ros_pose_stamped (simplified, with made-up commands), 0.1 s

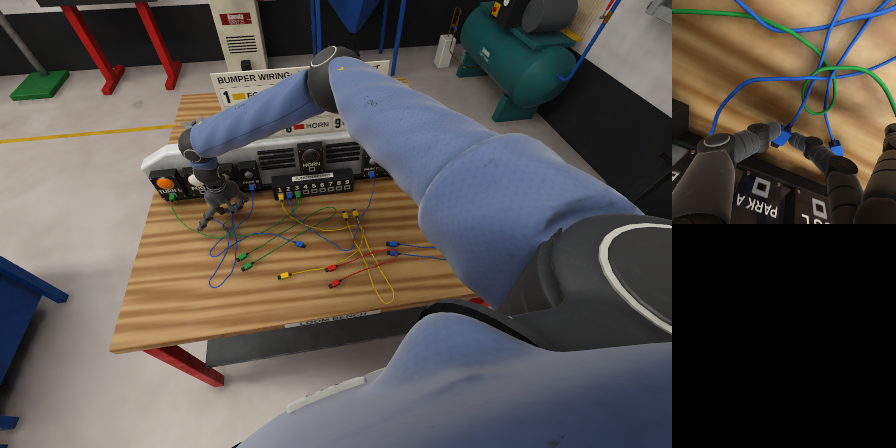R 927 -71 902, 23 -9 -97, -1 100 -9, 64, tips 0 -15 174, 15 126 155, -15 17 178. Base. Head -30 53. Camera 125 -42 1753, 52 -31 -80, -51 -86 0
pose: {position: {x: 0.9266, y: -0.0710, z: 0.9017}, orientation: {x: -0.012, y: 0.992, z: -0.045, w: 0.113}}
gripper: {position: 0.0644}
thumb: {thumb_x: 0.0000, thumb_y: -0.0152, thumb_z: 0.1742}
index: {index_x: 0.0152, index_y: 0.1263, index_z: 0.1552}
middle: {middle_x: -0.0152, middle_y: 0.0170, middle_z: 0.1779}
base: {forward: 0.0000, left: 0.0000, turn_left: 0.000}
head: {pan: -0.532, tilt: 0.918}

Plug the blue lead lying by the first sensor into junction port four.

pose: {position: {x: 0.9258, y: -0.0709, z: 0.9206}, orientation: {x: -0.012, y: 0.993, z: -0.046, w: 0.111}}
gripper: {position: 0.0493}
thumb: {thumb_x: 0.0000, thumb_y: -0.0099, thumb_z: 0.1719}
middle: {middle_x: -0.0152, middle_y: 0.0063, middle_z: 0.1738}
